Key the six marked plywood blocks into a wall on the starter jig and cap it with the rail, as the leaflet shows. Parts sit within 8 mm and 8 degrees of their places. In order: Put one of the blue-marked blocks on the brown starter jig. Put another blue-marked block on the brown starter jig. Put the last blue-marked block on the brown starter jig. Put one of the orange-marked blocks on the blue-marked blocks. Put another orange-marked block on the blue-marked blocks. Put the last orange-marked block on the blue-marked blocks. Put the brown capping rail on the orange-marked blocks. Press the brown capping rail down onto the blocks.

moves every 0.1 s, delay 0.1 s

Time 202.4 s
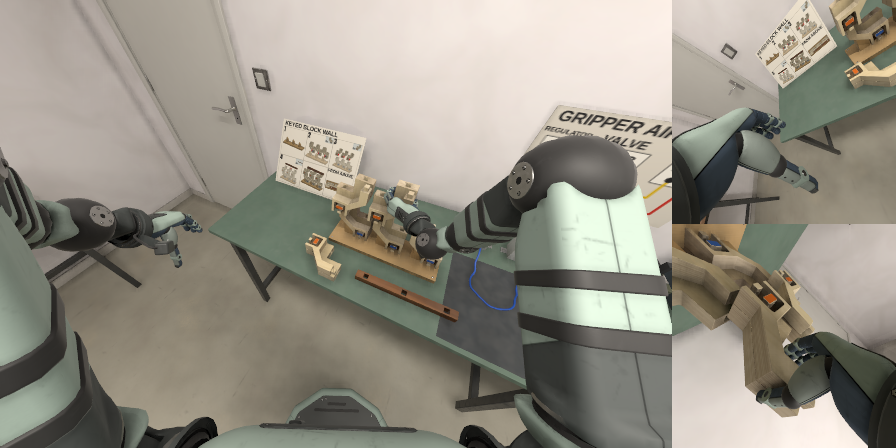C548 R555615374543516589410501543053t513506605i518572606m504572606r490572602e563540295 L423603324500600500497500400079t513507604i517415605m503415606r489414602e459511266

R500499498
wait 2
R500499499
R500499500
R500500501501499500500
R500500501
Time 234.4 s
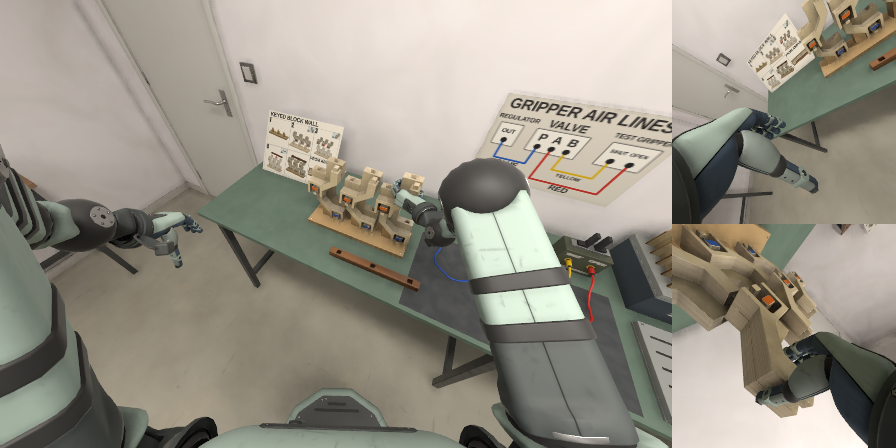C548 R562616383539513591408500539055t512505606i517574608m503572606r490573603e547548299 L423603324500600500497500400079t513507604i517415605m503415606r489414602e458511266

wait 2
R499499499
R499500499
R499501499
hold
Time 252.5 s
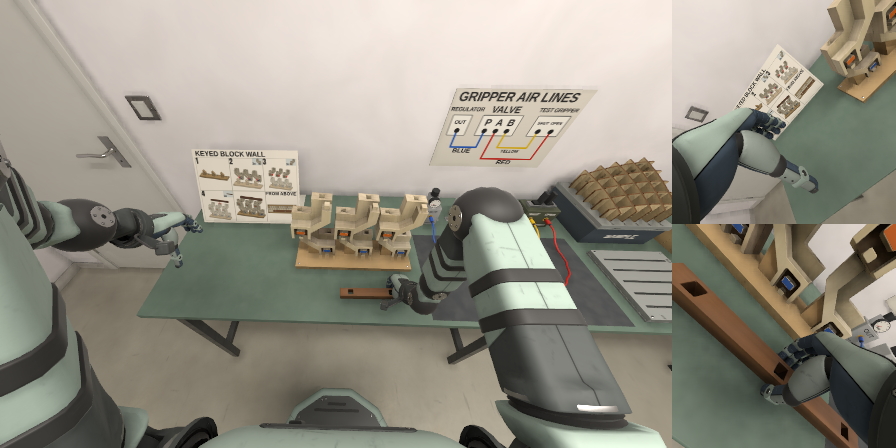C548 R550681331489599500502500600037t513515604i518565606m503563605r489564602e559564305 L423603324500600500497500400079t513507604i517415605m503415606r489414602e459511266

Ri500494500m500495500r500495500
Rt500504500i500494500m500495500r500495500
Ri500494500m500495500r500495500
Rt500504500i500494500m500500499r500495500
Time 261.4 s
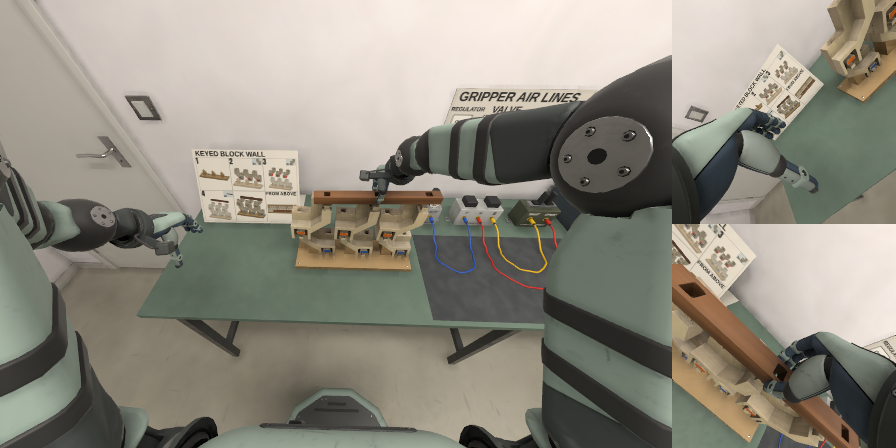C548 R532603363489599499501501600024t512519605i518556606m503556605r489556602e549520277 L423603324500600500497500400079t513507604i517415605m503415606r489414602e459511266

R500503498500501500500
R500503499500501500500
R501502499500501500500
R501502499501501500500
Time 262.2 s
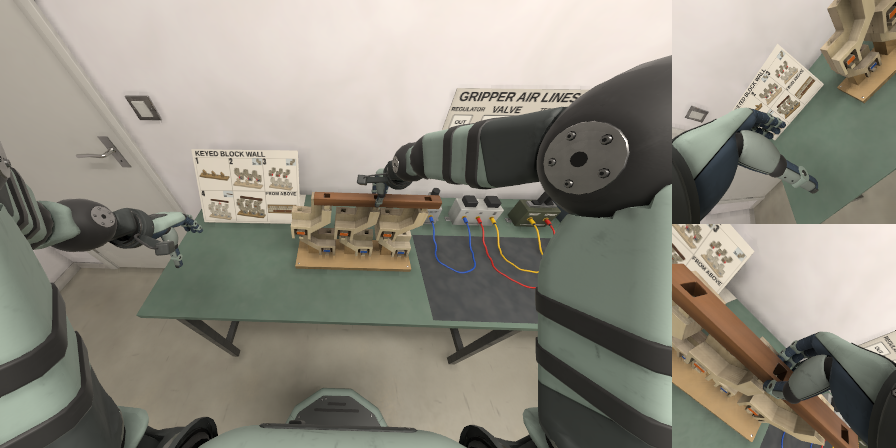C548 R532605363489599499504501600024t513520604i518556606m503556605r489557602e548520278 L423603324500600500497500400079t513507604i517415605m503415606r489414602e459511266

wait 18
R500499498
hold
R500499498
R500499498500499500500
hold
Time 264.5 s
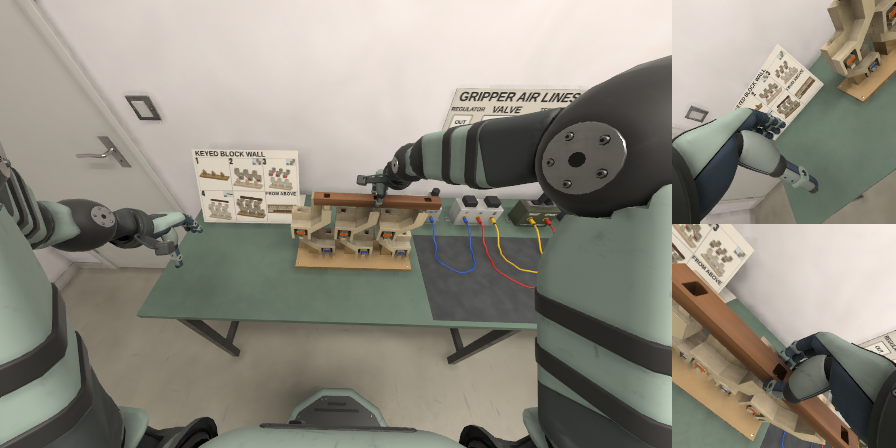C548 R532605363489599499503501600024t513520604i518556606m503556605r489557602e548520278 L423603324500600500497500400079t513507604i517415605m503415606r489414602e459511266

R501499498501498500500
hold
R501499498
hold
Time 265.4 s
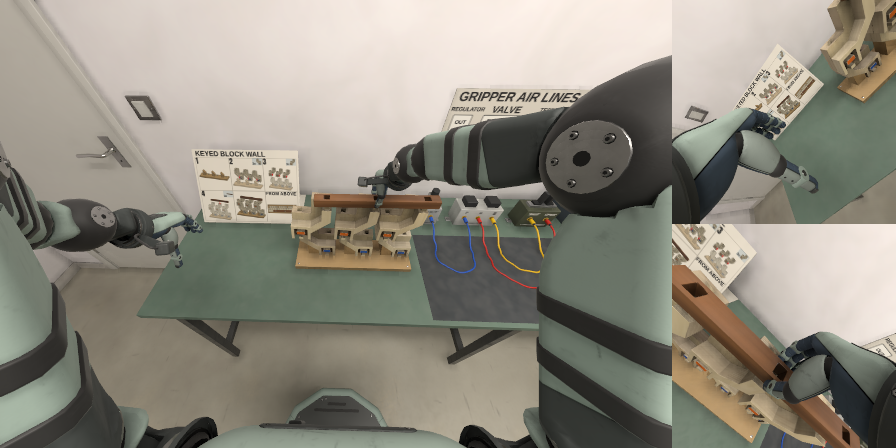C548 R532606363489599500502500600024t513520604i518556606m503556605r490556602e548520277 L423603324500600500497500400079t513507604i517415605m503415606r489414602e459511266

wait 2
R501499498
R501499498500500501500m501495499r500499500
hold
R501500499
hold
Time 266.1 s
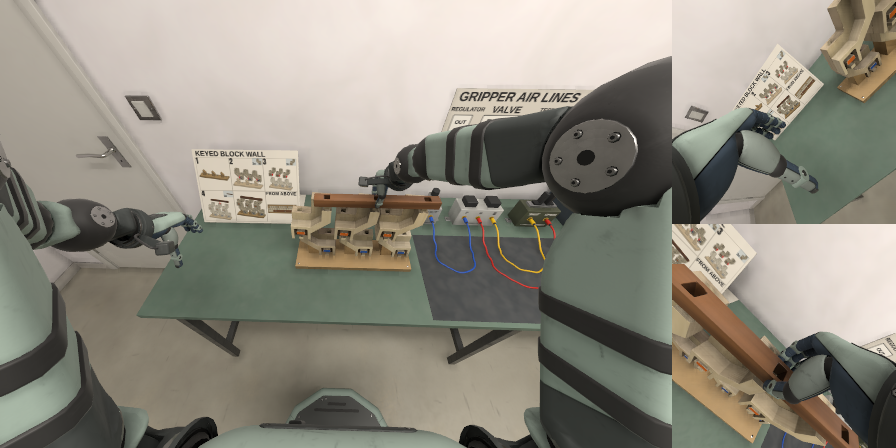C548 R532606363488599500502500600024t513520604i518556606m504556606r490557602e549520277 L423603324500600500497500400079t513507604i517415605m503415606r489414602e459511266

hold
R500500499
hold
R500500499
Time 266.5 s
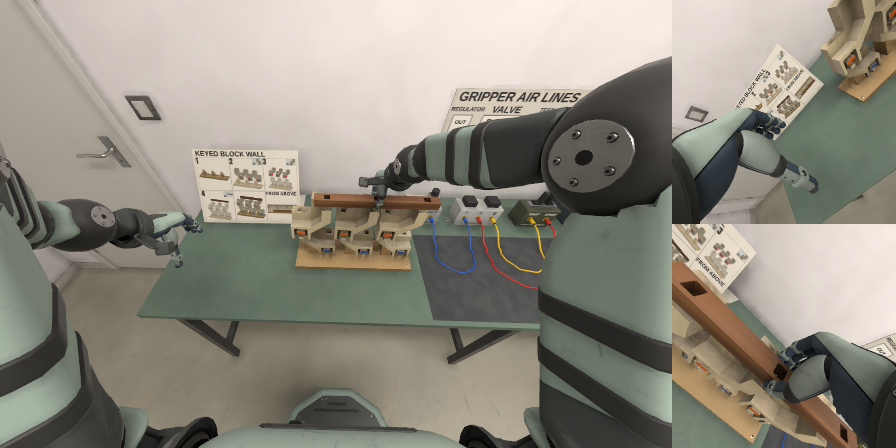C548 R532606363488599500502500600024t513520604i518556606m504556606r490557602e549520278 L423603324500600500497500400079t513507604i517415605m503415606r489414602e459511266

hold
R500500499
hold
R501500499
hold
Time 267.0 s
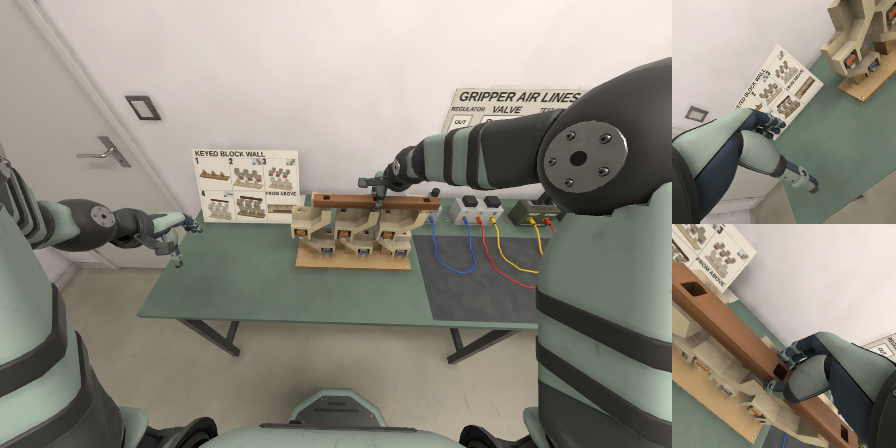C548 R532607363488599500502500600024t513520604i518556606m504556606r490557602e549521278 L423603324500600500497500400079t513507604i517415605m503415606r489414602e459511266

R501500499t502517495
R500500499
R500500499
hold
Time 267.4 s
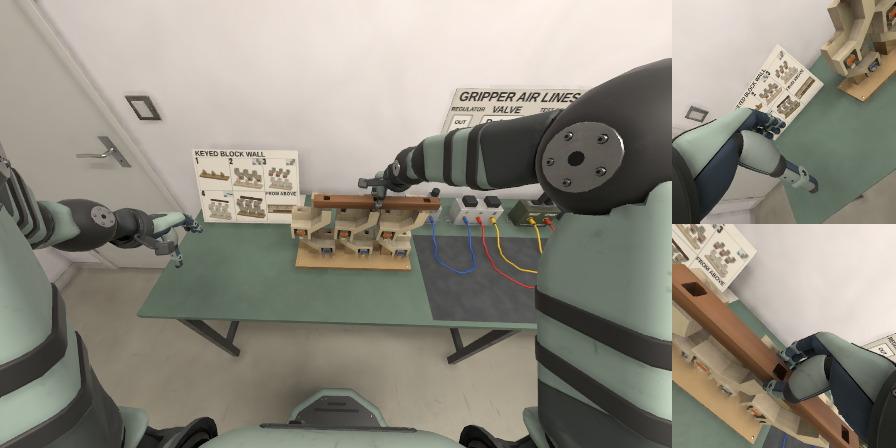C548 R532607363488599500502500600024t513520604i518556606m504556606r490557602e549521278 L423603324500600500497500400079t513507604i517415605m503415606r489414602e459511266

R501500499
hold
R501500499
R501500499
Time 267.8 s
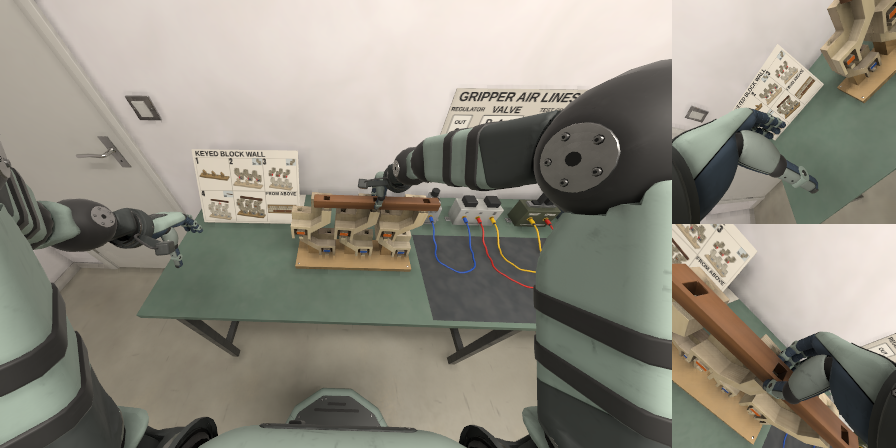C548 R532607363488599500502500600024t513520604i518556606m504556606r490557602e549521279 L423603324500600500497500400079t513507604i517415605m503415606r489414602e459511266

R501500499
hold
R500500499
hold
hold
R501499499
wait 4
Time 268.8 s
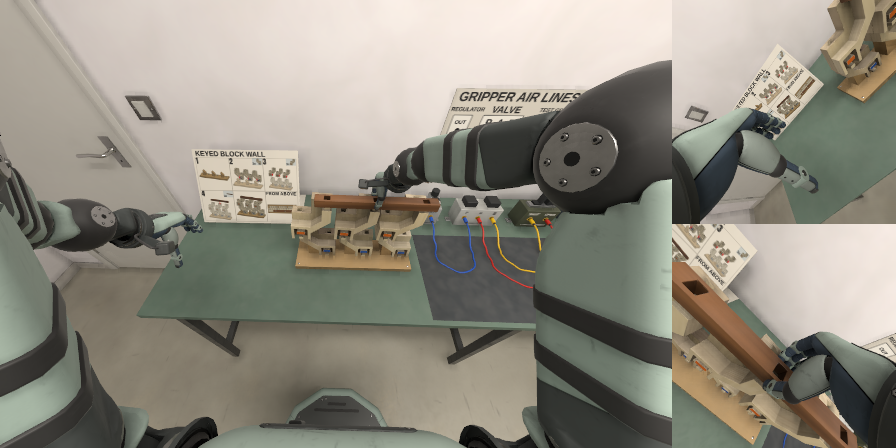C548 R533608364488599500502500600024t513520604i518556606m504556606r490557602e549521279 L423603324500600500497500400079t513507604i517415605m503415606r489414602e459511266

hold
Rt500509498i499495499m500497499r500499500
Rt500501500i500499500m500499500r500499500
Rt500499500i500501500m500501500r500501500
hold
R500498498t500500499i500501500m500502500r500502500
Ri500501500m500502500r500502500
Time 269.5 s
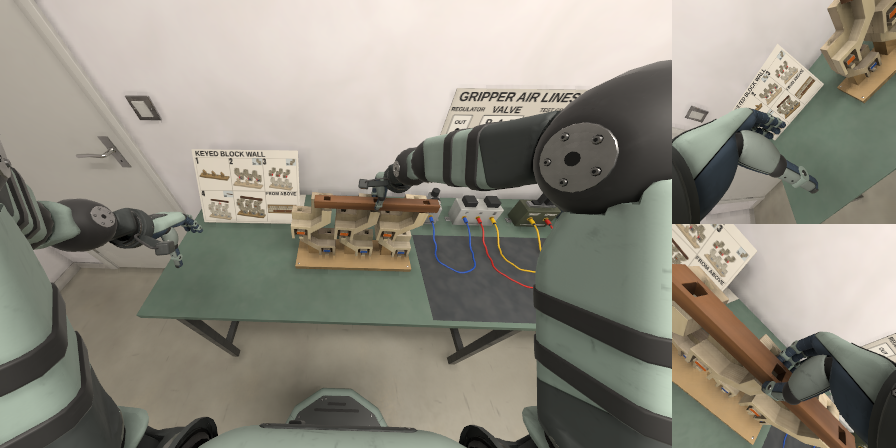C548 R533608364488599500502500600027t513517604i518557606m504557606r490557602e549521279 L423603324500600500497500400079t513507604i517415605m503415606r489414602e459511266

Rt500496500i500504500m500505500r500505500
Rt500492501i500509500m500508500r500508500
R501500499t500490501i500511500m500511500r500510500
Rt500494500r500508500
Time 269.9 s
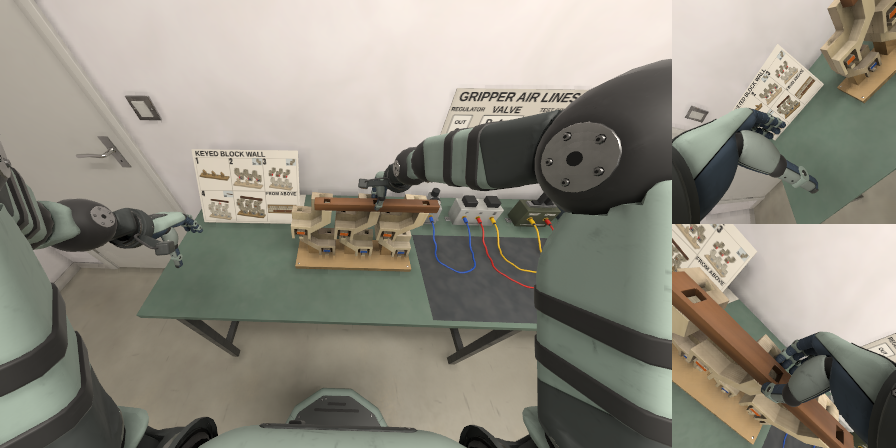C548 R532607363488599500502500600039t513512605i518564606m504564606r490564602e549521279 L423603324500600500497500400079t513507604i517415605m503415606r489414602e459511266

Rt500498500
Rm499501500
hold
hold
R500498499
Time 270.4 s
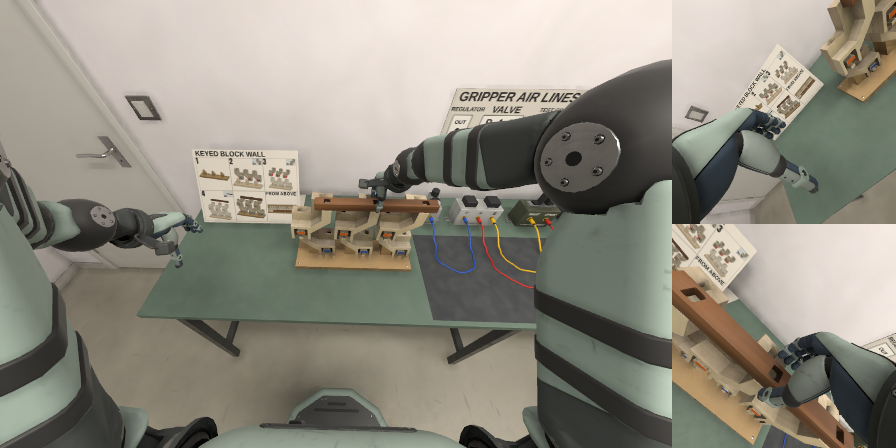C548 R533607363488599500502500600048t513508605i518570606m503570606r490570602e549521279 L423603324500600500497500400079t513507604i517415605m503415606r489414602e459511266

hold
R500498499
R500498499
R500497499
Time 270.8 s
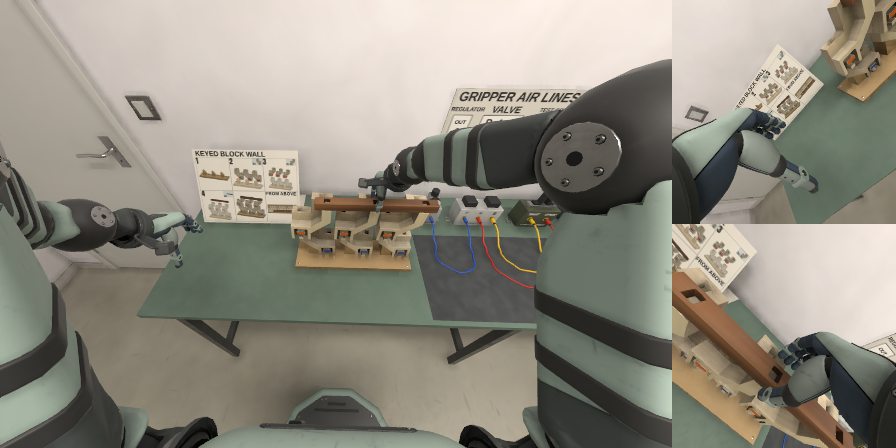C548 R532607364488599500502500600048t513508605i518570606m503570606r490570602e549521279 L423603324500600500497500400079t513507604i517415605m503415606r489414602e459511266

R500496498
R501496498
R501496499
R501495500
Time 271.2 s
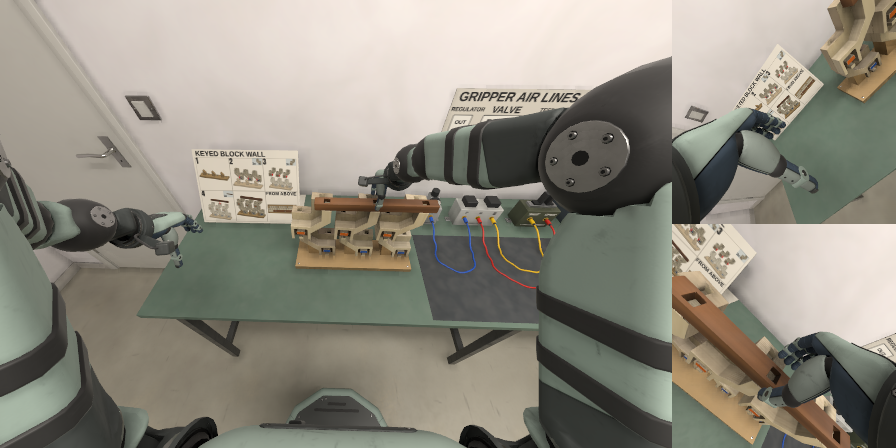C548 R532606364488599500502500600048t513509605i518570606m503570606r490570602e549521278 L423603324500600500497500400079t513507604i517415605m503415606r489414602e459511266

R500495500
R500495499
R501496498
R501497498
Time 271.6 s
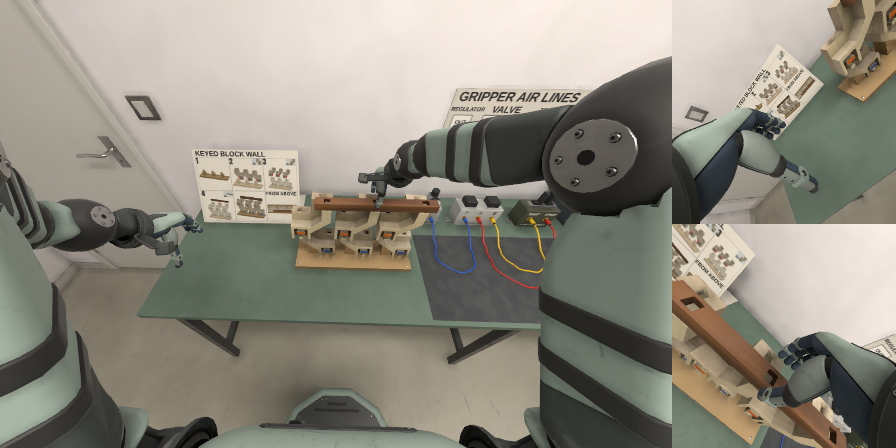C548 R532604364488599500502500600048t513509605i518570606m503570606r490570602e549520277 L423603324500600500497500400079t513507604i517415605m503415606r489414602e459511266

hold
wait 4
R502499498t500503500i500498500m500496500r500497500
R503499498t500506500i500494500m500493500r500493500
R504499498t500510500i500491500m500490500r500490500
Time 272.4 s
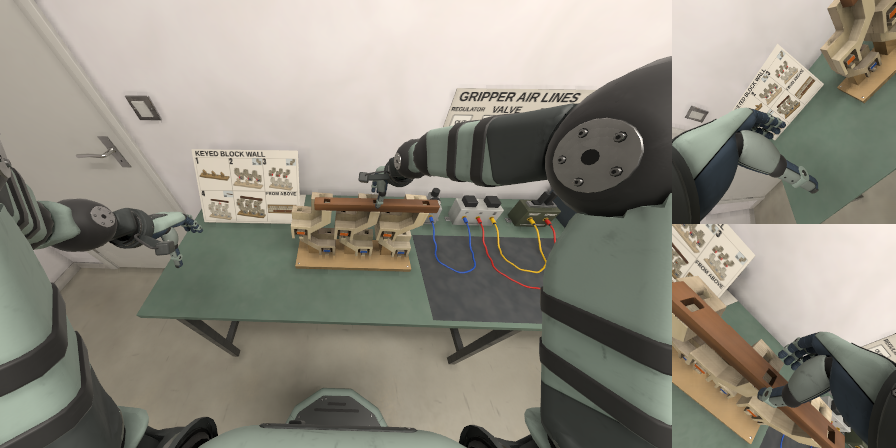C548 R533603363488599500502500600046t513510605i518569606m503568606r490569602e549520277 L423603324500600500497500400079t513507604i517415605m503415606r489414602e459511266

R505500498t499511500i500489500m500489500r500489500
R506500498t499511500i500489500m500489500r500489500
R506501498t500511499i500491499m500494499r500489500
R506501498i500493499m500494499r500495500
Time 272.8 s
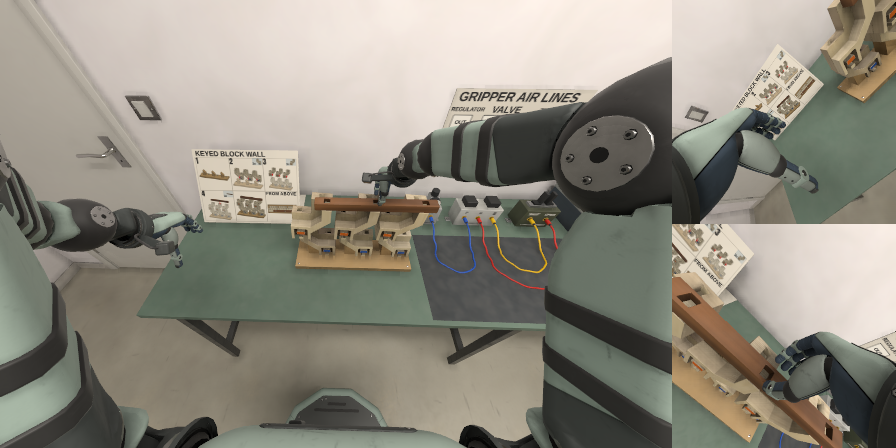C548 R535604363488599500502500600021t512522605i518556606m503555606r490555602e551520277 L423603324500600500497500400079t513507604i517415605m503415606r489414602e459511266

R506500499t500504500i500494500m500495500r500496500
R505500499t500502500m500496500
R504500499t500499500i500499500m500499500
R503500498t500505499i500496499m500498499
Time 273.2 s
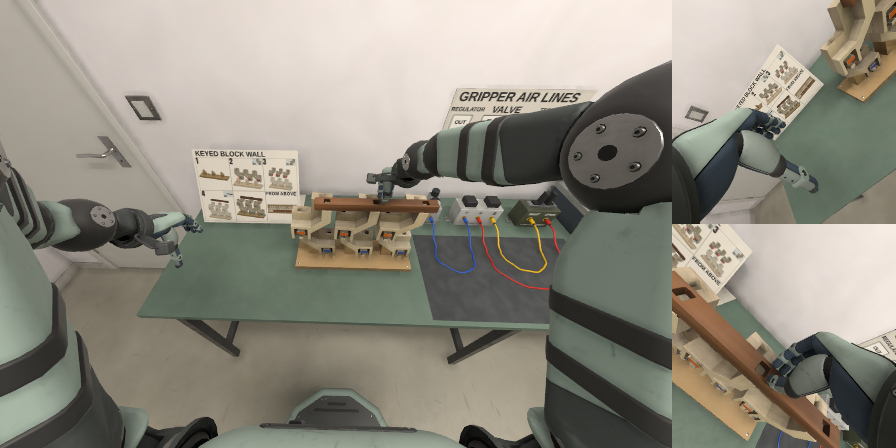C548 R536604363488599500502500600009t513528604i518549606m503550605r490550602e552520277 L423603324500600500497500400079t513507604i517415605m503415606r489414602e459511266

R503499498t500501500i500500499m500499500
Rt500501500i500498500m500499500
Rt501506498i500497499m500498499
Rt501512496i499493498m500496499
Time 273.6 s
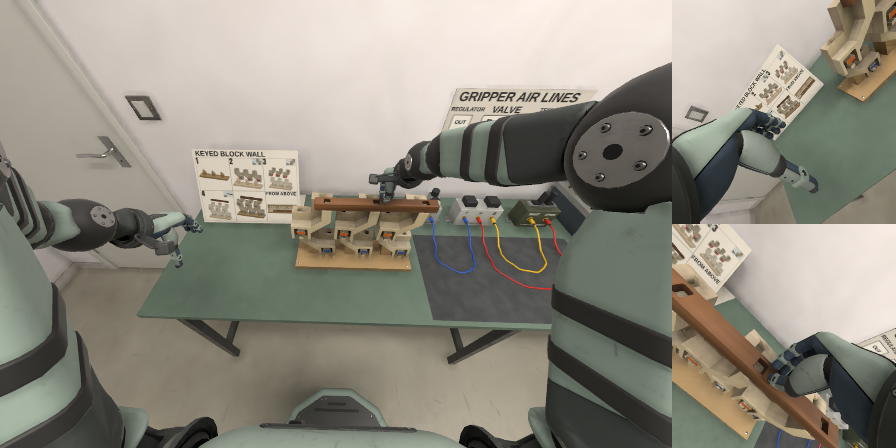C548 R537604363488599500502500600006t513529604i518548605m503549605r490550602e552519277 L423603324500600500497500400079t513507604i517415605m503415606r489414602e459511266

Rt500499500i500502500m500501500
Rt499495502i500504501m500502501
R500500499
hold
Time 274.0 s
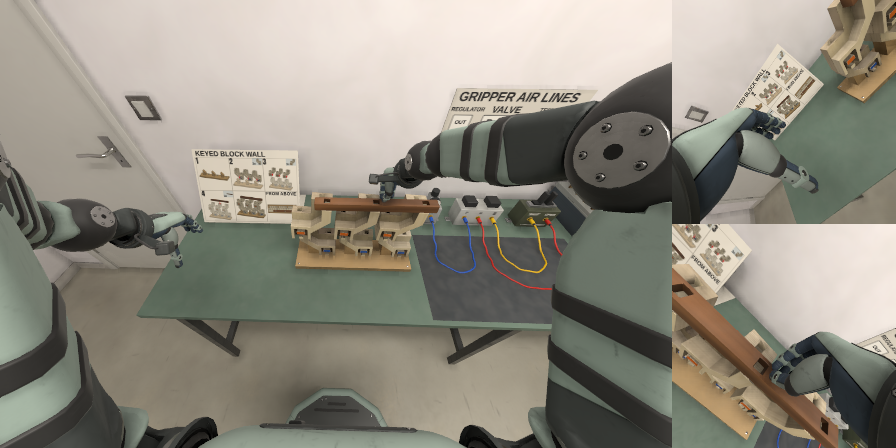C548 R537604363488599500502500600004t513531604i518548605m503548605r490550602e552519277 L423603324500600500497500400079t513507604i517415605m503415606r489414602e459511266

R500500499
R501500499
R501501499
R501501499
R501501498
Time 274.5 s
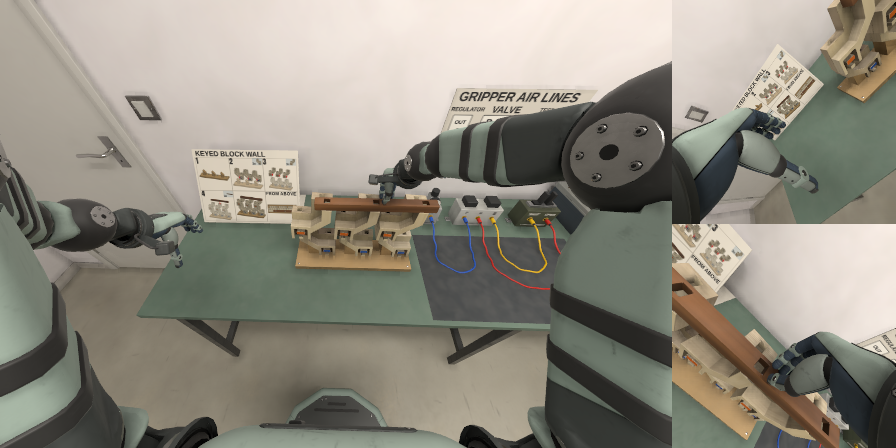C548 R537605363488599500502500600007t512529604i518549605m503549605r490550602e552520277 L423603324500600500497500400079t513507604i517415605m503415606r489414602e459511266

R501501498
R501502498
hold
R500503499
hold
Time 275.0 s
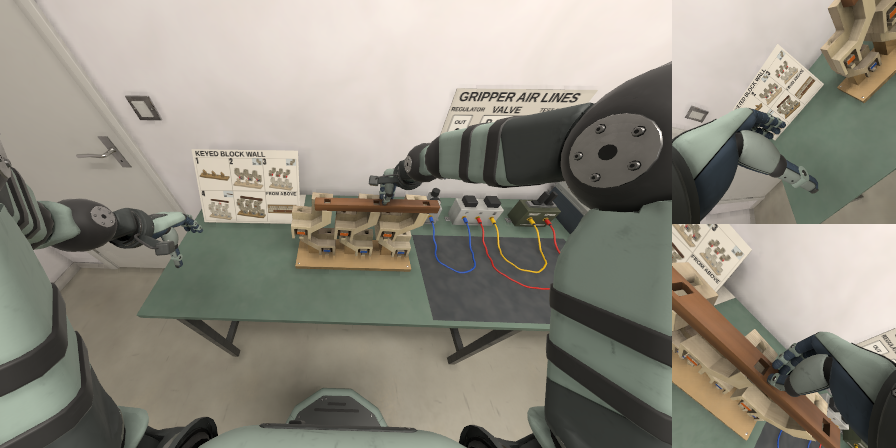C548 R537605363488599500502500600006t512529604i518549605m503548604r490550602e552520278 L423603324500600500497500400079t513507604i517415605m503415606r489414602e459511267

R500503499
R500503498m500502501
R500504498m500503502
hold
R500505499
hold
R500506498t500501500m500504502
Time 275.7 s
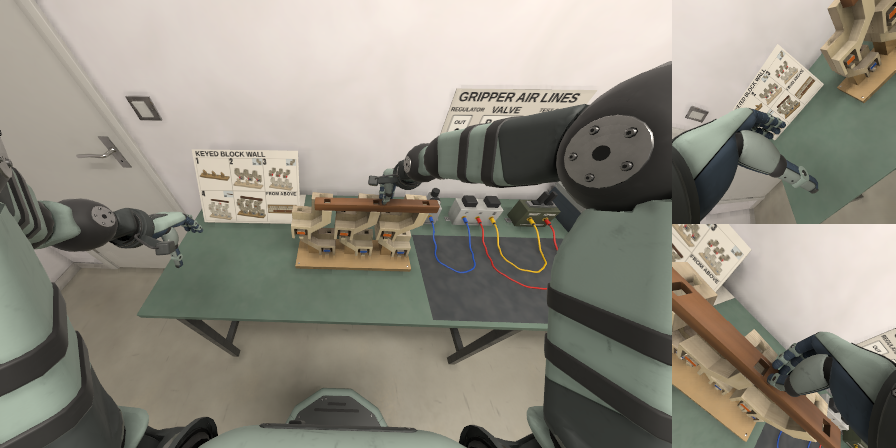C548 R537605364488599501502500600006t512529604i518549605m503547604r490550602e552520279 L423603324500600501497501400079t513507604i517415605m503415606r489414602e459512267

R500507499m500504503
Rm500505503
R500500499t501501500
hold
Rm500505503
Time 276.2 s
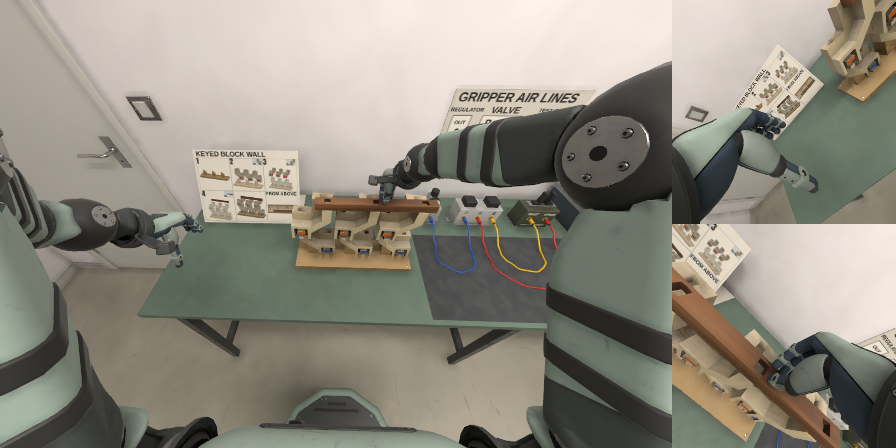C548 R537605364488599500502500600006t513530605i518549605m504548605r490550602e552520278 L423603325500600500497500400079t513507604i517415605m503415606r489414602e459512267

Rm500505502
Rt499499500
Rm500506502
R500501498
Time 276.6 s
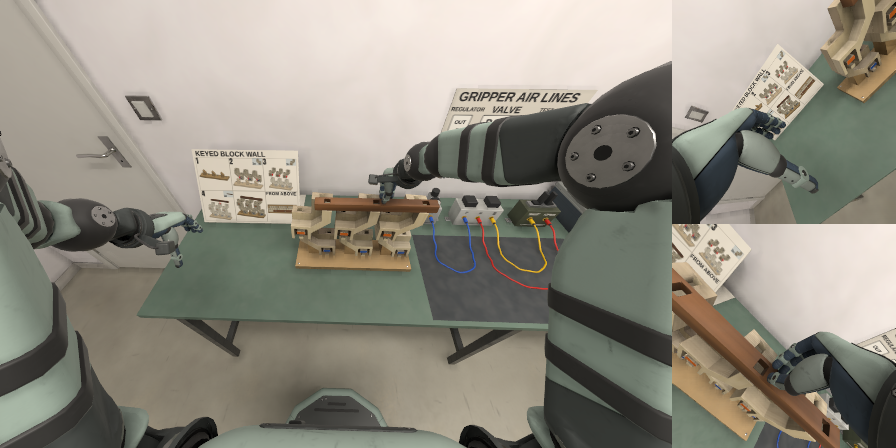C548 R537605364488599500502500600006t513530605i518549605m504549605r490550602e552520278 L423603324500600500497500400079t513507604i517415605m503415606r489414602e459511267

R499501498
hold
R498502499
R498502498
R498502498m499504502
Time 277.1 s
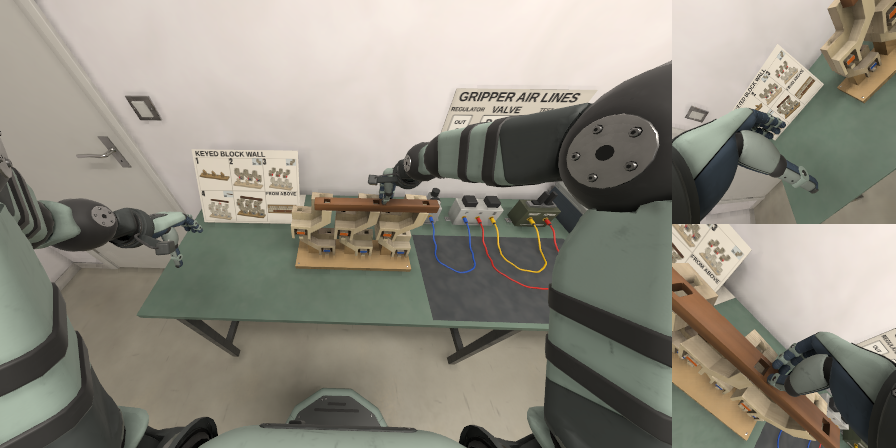C548 R537605364488599500502500600007t512529605i518549605m504550605r490550602e551520278 L423603324500600500497500400079t513507604i517415605m503415606r489414602e459511267

R498502498
R498501498
Rm500503502
R499499498m500502501
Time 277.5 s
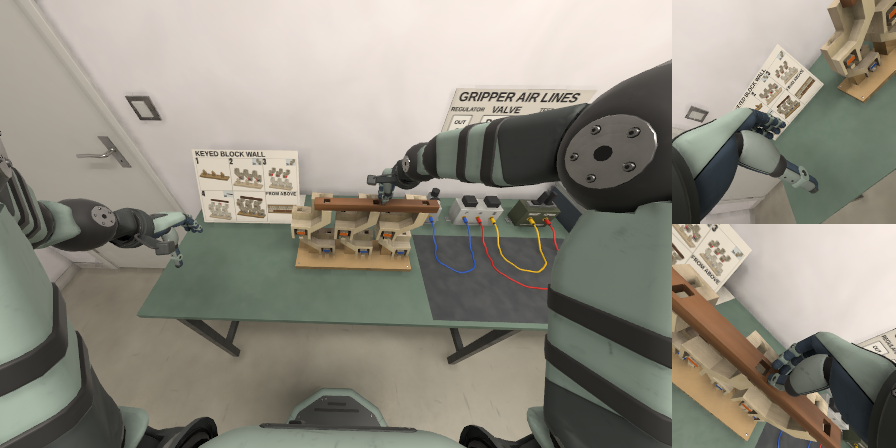C548 R536605363488599500502500600008t512529605i518549605m503551606r490550602e551520278 L423603324500600500497500400079t513507604i517415605m503415606r489414602e459511267

R499497498
R500495498m500501501
R500493498m501498499
R501491498m501497499
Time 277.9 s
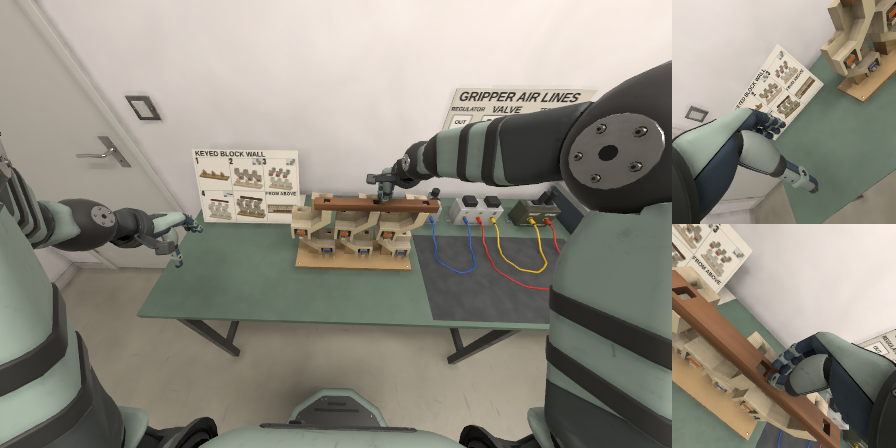C548 R536603363488599500502500600008t512529604i518549605m503552607r490550602e551519276 L423603324500600500497500400079t513507604i517415605m503415606r489414602e459511266

R501492498
hold
Rm500499499
R500500499
